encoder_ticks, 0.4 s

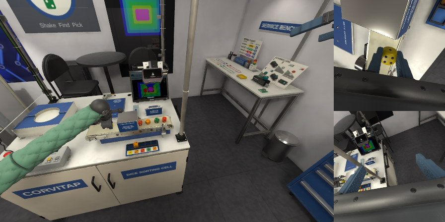R joints 4 73 52 134 -99 90 38, 506 -539 1545, 87 5 -49, -2 -99 -14, 110. L joints 49 43 -54 111 44 -93 -36, 789 214 1033, 38 5 -92, -92 -3 -39, 29. Torso joints 831. Base. Camera 145 -20 1603, 77 -15 -62, -19 -98 0
2090,2884,2635,3575,927,3072,2481,110,2600,2535,1436,3312,2543,989,1642,29,831,0,0,2048

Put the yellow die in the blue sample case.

2089,2884,2633,3574,926,3071,2481,110,2451,2544,1491,3438,2265,1090,2011,19,831,0,0,2048
